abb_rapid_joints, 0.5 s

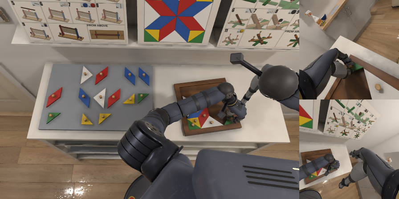R joints 116 6 -84 104 -99 98 -83, 433 86 465, 0 0 -100, 100 0 0, 96, tips 15 -12 123, 21 106 124, 4 106 125, -13 107 122, -28 104 102. L joints 28 13 -31 81 50 -72 -46, 531 47 49, 0 0 -100, -31 95 0, 6, tips 15 -35 125, 24 -57 126, 7 -56 126, -10 -41 63, -21 -40 57. Torso joints 834. Base. Camera -24 141 1057, 33 25 -91, 65 -76 3
T_ROB_R: MoveAbsJ [116.0,5.5,-83.7,103.9,-99.4,97.7,-82.8], vmax, fine, tool0;
T_ROB_R: g_MoveTo 96.0;
T_ROB_R: Set_thumb [14.9,-12.0,123.1];
T_ROB_R: Set_index [21.1,105.6,124.2];
T_ROB_R: Set_middle [3.9,106.2,125.3];
T_ROB_R: Set_ring [-12.6,106.7,121.6];
T_ROB_R: Set_little [-28.2,104.3,102.2];
T_ROB_L: MoveAbsJ [27.7,12.9,-31.3,80.9,50.4,-72.3,-46.1], vmax, fine, tool0;
T_ROB_L: g_MoveTo 6.5;
T_ROB_L: Set_thumb [15.5,-34.8,124.5];
T_ROB_L: Set_index [23.6,-56.9,125.6];
T_ROB_L: Set_middle [6.6,-55.7,125.6];
T_ROB_L: Set_ring [-10.2,-40.9,62.9];
T_ROB_L: Set_little [-21.2,-40.0,56.8];
Set_torso [833.7];
Set_base [0.0,0.0,0.0];

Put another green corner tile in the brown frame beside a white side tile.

T_ROB_R: MoveAbsJ [116.1,5.5,-83.6,104.0,-99.4,97.7,-82.7], vmax, fine, tool0;
T_ROB_L: MoveAbsJ [30.8,12.5,-32.2,75.6,54.9,-73.8,-54.3], vmax, fine, tool0;
T_ROB_L: g_MoveTo 0.0;
T_ROB_L: Set_thumb [15.2,-37.8,123.8];
T_ROB_L: Set_index [23.4,-55.0,125.2];
T_ROB_L: Set_middle [6.6,-54.3,125.0];
T_ROB_L: Set_ring [-10.4,-41.0,63.1];
T_ROB_L: Set_little [-20.7,-40.1,56.7];
Set_base [0.0,0.1,0.0];
